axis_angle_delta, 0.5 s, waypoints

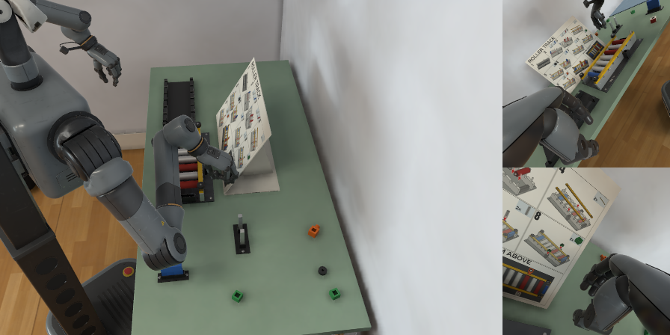R 430 -201 905, 0 0 -100, 63 -78 0, 32, tips 17 23 123, 26 71 124, 6 71 124, -13 40 67. L 408 417 953, 1 -1 -100, -50 86 -1, 14, tips 17 -25 124, 25 -67 125, 6 -44 75, -13 -41 66. Base. Camera -139 -950 1932, 47 50 -72, 74 -67 1

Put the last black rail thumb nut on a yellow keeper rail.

right position: 0.0 -0.2 -0.1; rotation: 1.00 -0.07 0.00 0.1; thumb: 0.0 -0.1 0.0; index: 0.0 0.0 0.0; middle: 0.0 0.1 0.0; ring: 0.0 0.0 -0.1
left position: 0.2 -0.2 0.1; rotation: 0.71 0.59 -0.38 0.1; gripper: 1.4; thumb: 0.0 0.0 0.0; index: 0.0 0.0 0.0; middle: 0.0 0.0 0.0; ring: 0.0 0.0 0.0
base: 0.0 0.0 -14.4
